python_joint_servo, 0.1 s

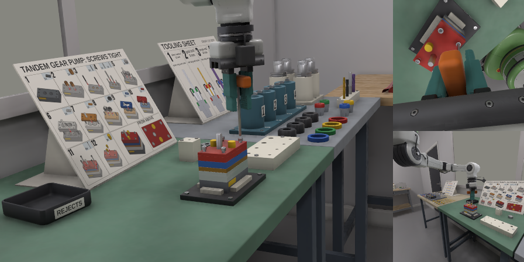R joints -14 87 100 112 -84 -82 143, 621 -262 1004, 0 0 -100, -88 -47 0, 21. Torso joints 502. Base. Camera 612 724 1169, 10 -97 -21, -99 -8 -6
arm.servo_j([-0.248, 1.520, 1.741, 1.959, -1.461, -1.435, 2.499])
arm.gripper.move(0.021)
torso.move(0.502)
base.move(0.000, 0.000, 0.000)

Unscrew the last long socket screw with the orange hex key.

arm.servo_j([-0.250, 1.509, 1.752, 1.959, -1.446, -1.429, 2.489])
arm.gripper.move(0.000)
